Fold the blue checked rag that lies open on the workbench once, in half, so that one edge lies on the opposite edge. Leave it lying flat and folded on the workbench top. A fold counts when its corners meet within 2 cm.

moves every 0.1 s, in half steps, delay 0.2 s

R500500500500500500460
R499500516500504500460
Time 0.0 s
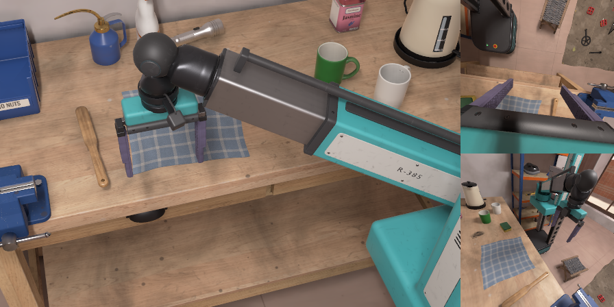C549 R475741452500600500404500473128e498679448

R496500541500508500460
R495500572500516500500
R495500596500522500460
R499500608500524500460
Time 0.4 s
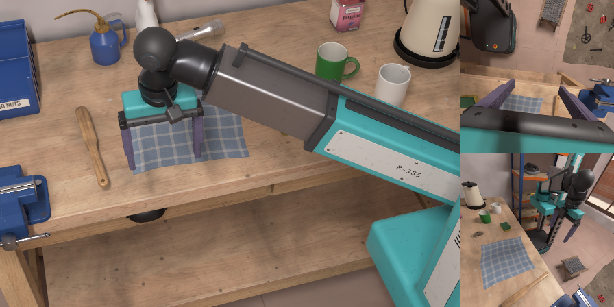C549 R474741458500600500403500477107e497679451

R503500613500524500460
R507500614502524501460
R511500612502524501469
R514500611502524501500
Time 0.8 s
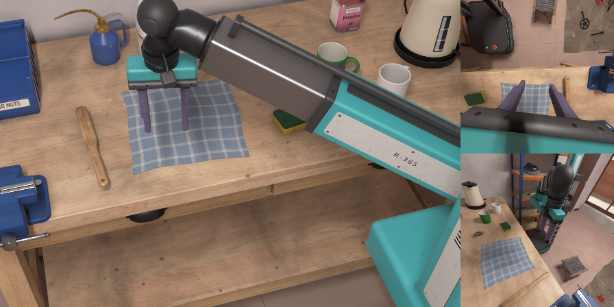C549 R474741481500600499400500495054e496679471

R517500611500524500500
R522500609501524498500
R527498610503522499500
R531498608502522501500
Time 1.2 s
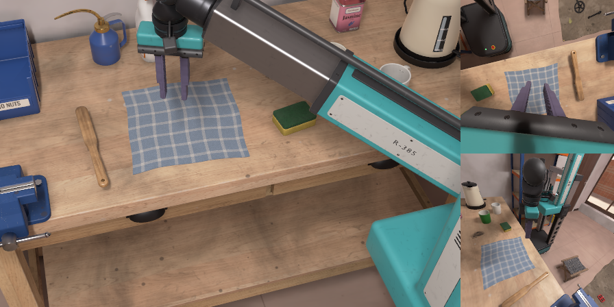C549 R477741504500600499401500513034e499679491

R534500607500522500500
R537506605501522498500
R540514605503522499500
R544522600502522501500
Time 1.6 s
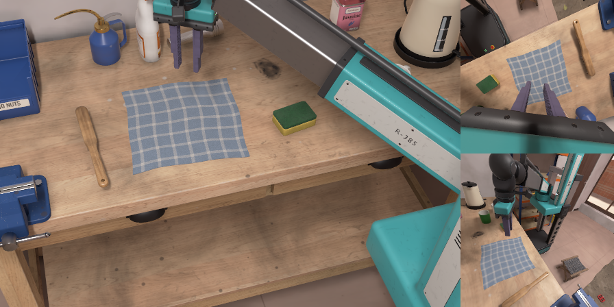C549 R484741527500600499404500529034e503678512

R546532596500522500500
R545544591501520498500
R545554586503520499500
R545564579502518501500
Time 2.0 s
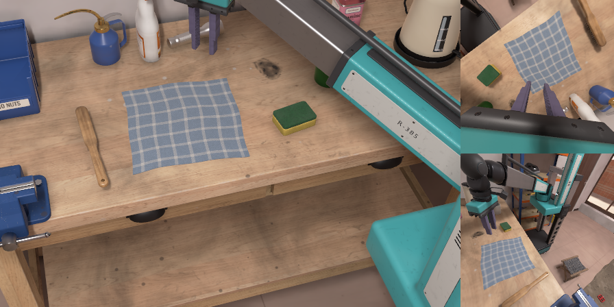C549 R493747548500600499410500544034e511682531

R544572571500516500500
R538582562501512498500
R533590551
R527590538502502501500
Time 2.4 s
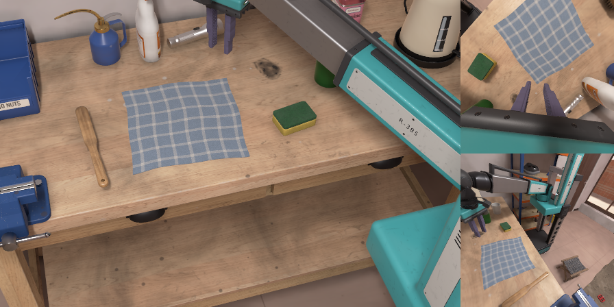C549 R503761564500600499416500555034e519694545

R518582524
R510566514
R503550507
R501532503
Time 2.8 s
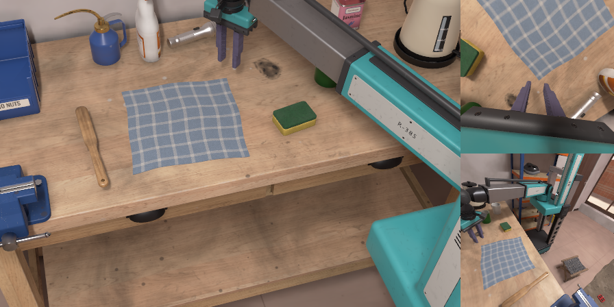C549 R508779571499600500417500556034e524710552

hold
hold
hold
hold
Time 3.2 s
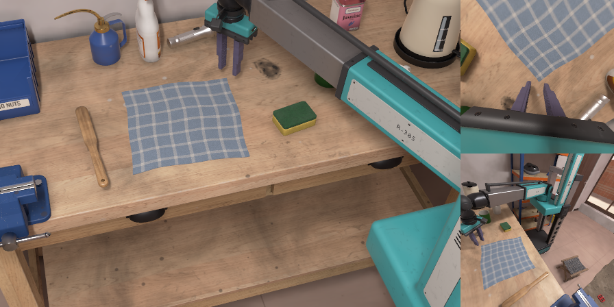C549 R508785572500600500417500556034e524716553

hold
R498504499
R496510499
R496512499
R496512499
R497510501
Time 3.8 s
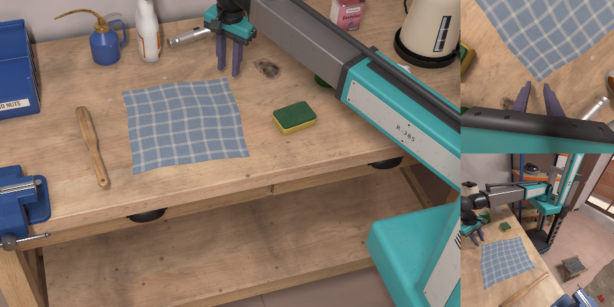C549 R507786572500600500417500556034e524717553

R496510502
R498510503
R499510502
R501510503
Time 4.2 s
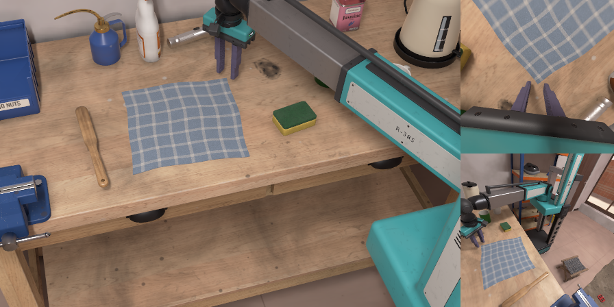C549 R506789572500600500417500556034e523719553

R502512504
R502512504
R502512504
R502510504
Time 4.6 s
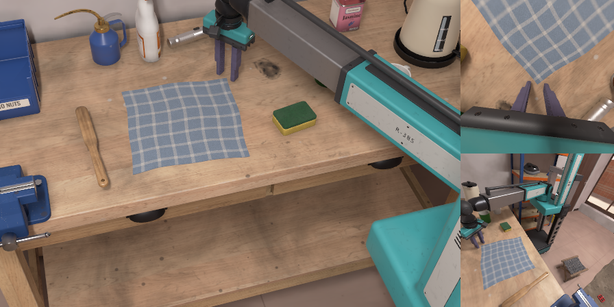C549 R507791573500600500417500556034e523721554

R502510504
R502512504
R500500500
hold
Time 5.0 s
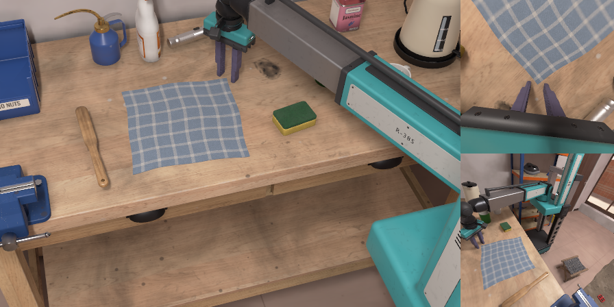C549 R507792573500600500417500556034e524723554

hold
hold
hold
hold
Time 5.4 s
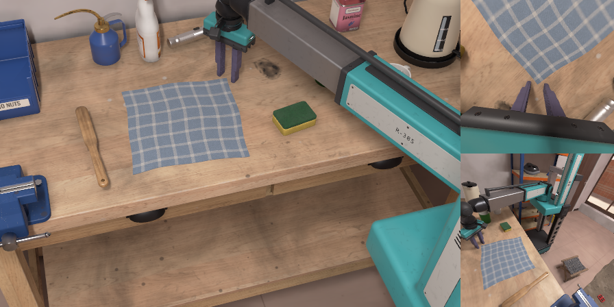C549 R507792573500600500417500556034e524723554

R498502499
R498504499500500500495
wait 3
R498504499500500500495
hold
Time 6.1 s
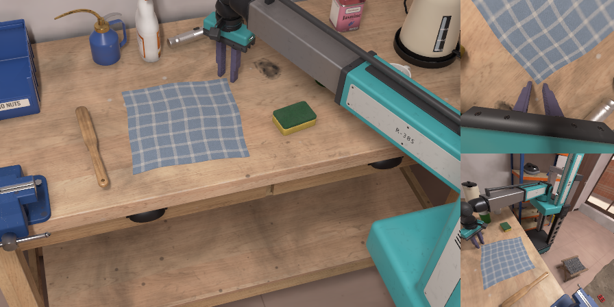C549 R507792573500600500417500556029e523723554

R497504501500500500495
hold
R497504501500500500495
hold
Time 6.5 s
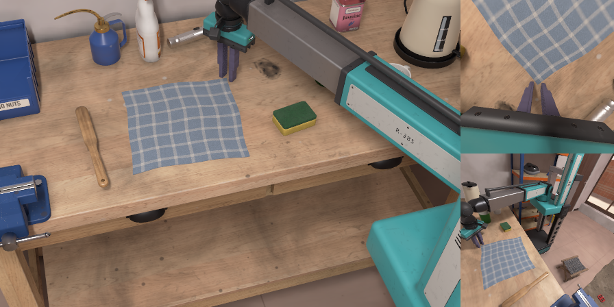C549 R507792573500600500417500556019e523723554

R498504499500500500496
hold
R500504500500500500497
hold
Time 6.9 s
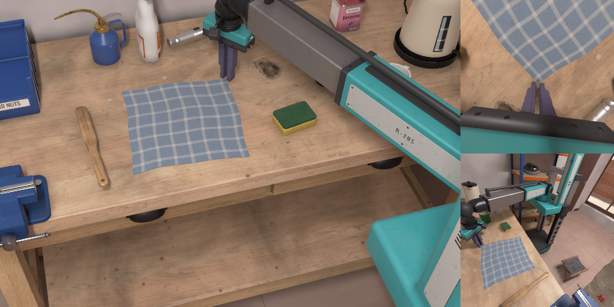C549 R507792573500600500417500556010e523723554

R500504500500500500497
hold
hold
R499502502
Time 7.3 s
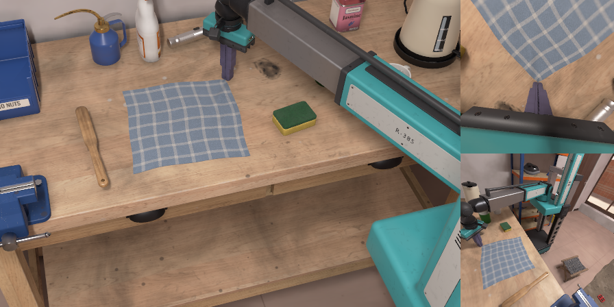C549 R507792573500600500417500556001e523723554

R498498499500502500500
R492486490500508500500
R485468475500516500500
R475452454500524500500
R467446439500532500500
R462450424500536500500
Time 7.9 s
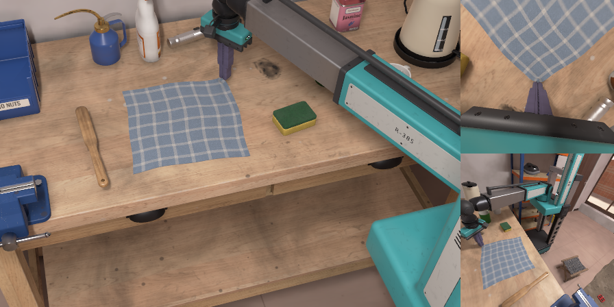C549 R504788569500600500422500563001e522720552

R464458418500538500500
R467470424500532500500
R474482439500524500500
R485494465499514502500
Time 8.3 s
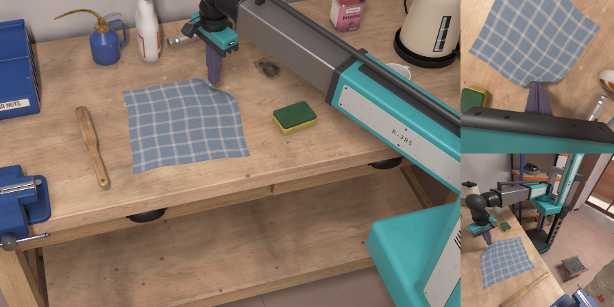C549 R497778553500600501441500581001e516711538

hold
R500500500
hold
hold
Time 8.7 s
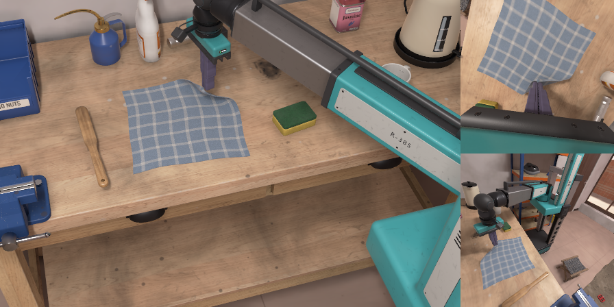C549 R494777547500600500448499585001e513709530

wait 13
R493492478500510500500
R487484452500520500500
R486480425500530500500
R492482408500536500500
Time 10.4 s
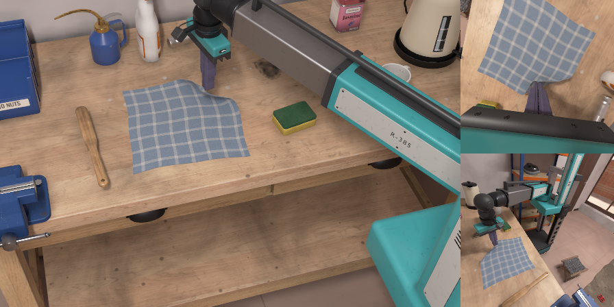C549 R494776545499600500450500587001e513709529

R509490402498540499500
R523498402498542499500
R532506406500542500500
R538512408500540500500
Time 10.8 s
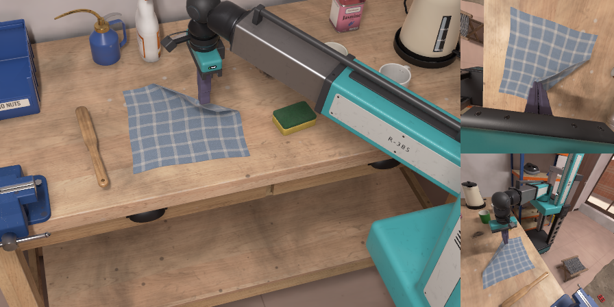C549 R493773527500600500473500596001e513706513

R551522418498540499500
R560534429497540501500
R570548451499540502500
R573554467500538500500
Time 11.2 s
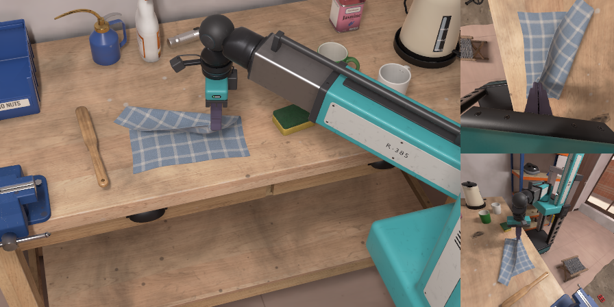C549 R501775508500600501503499600000e522709495

R566550489498526499500
R554544503498514499500
R538534511
R524524511
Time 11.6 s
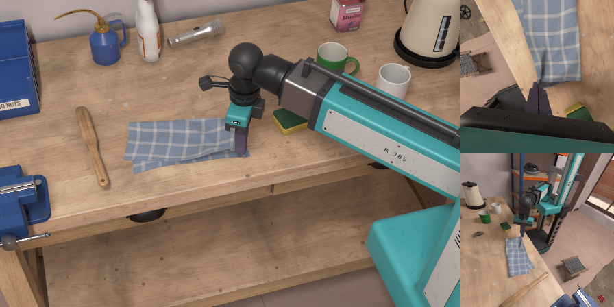C549 R516786501500600500529500596000e537718487

R512510508
hold
R500500500
hold
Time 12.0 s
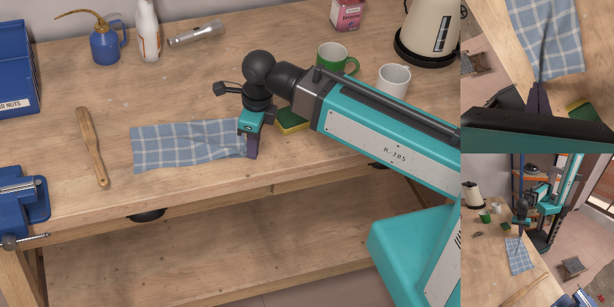C549 R521791503500600500531500595000e542722488

hold
R500500500500500500522
hold
hold
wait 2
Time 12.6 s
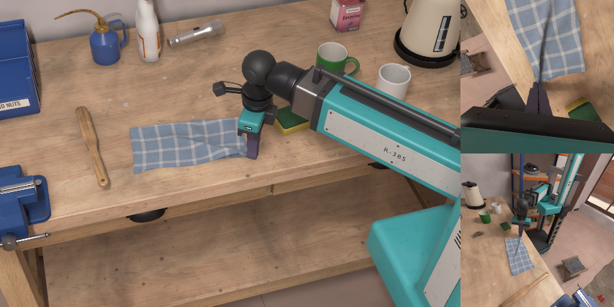C549 R521791502500600500531500595000e542722488

hold
R502500501500500500512
R508492498
R518482495
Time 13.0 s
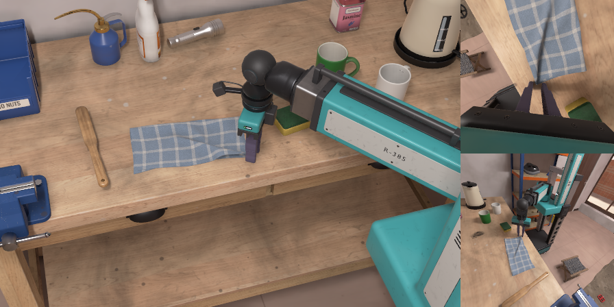C549 R521791502500600500531500595032e542722488

R520462492
R516438494500500500516
R503424499
R488422504498500499517
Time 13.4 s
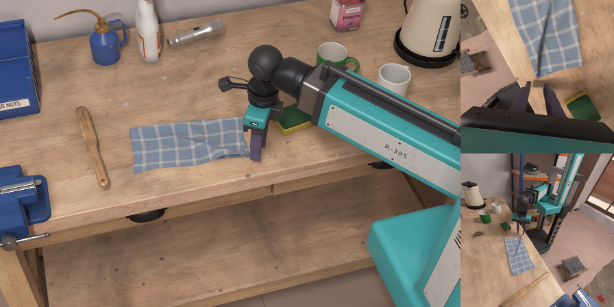C549 R525786501500600500531500595045e545719487

R464426510
R438430516500500500517
R418446522
R407464524500500500505
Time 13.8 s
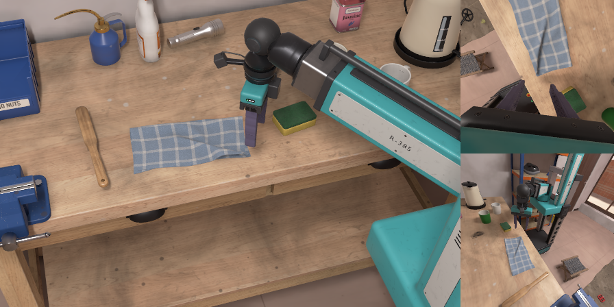C549 R520769503500600500531500595078e542706488

R405482523
R409494520
R421500517
R436500512
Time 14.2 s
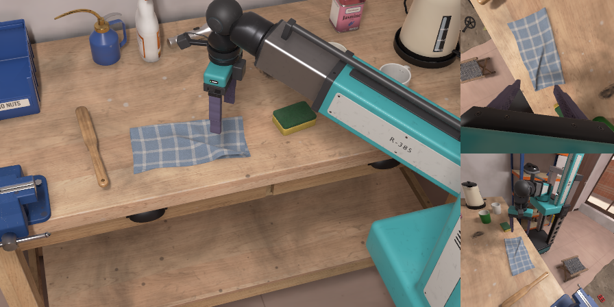C549 R501762507500600500531500595090e524698494

R458500508
hold
hold
hold
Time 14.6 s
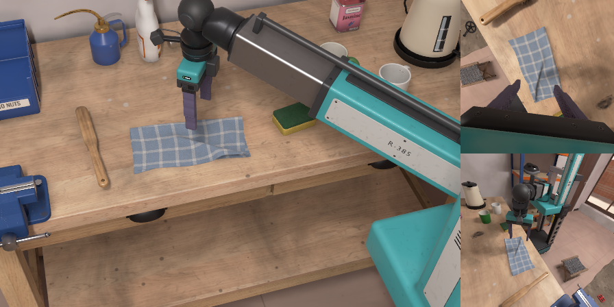C549 R489763510500600500531500595090e510697497

hold
hold
hold
hold
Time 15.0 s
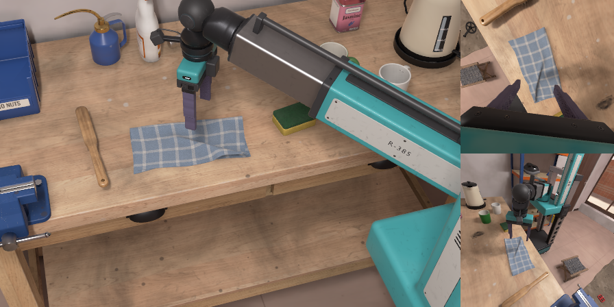C549 R489763510500600500531500595090e511697497

hold
hold
hold
hold
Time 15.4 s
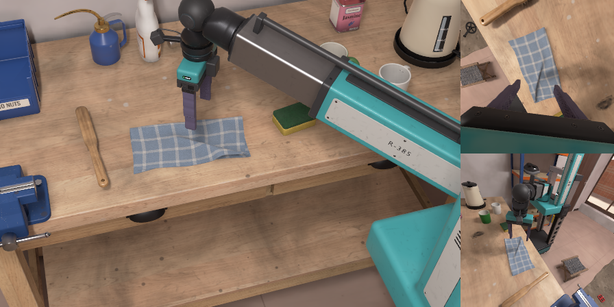C549 R489763510500600500531500595090e511697497

hold
hold
hold
hold
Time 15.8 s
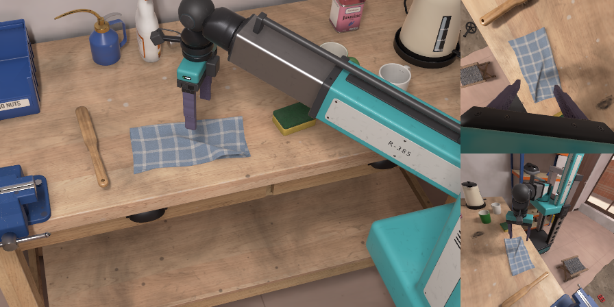C549 R489763510500600500531500595090e511697497

done
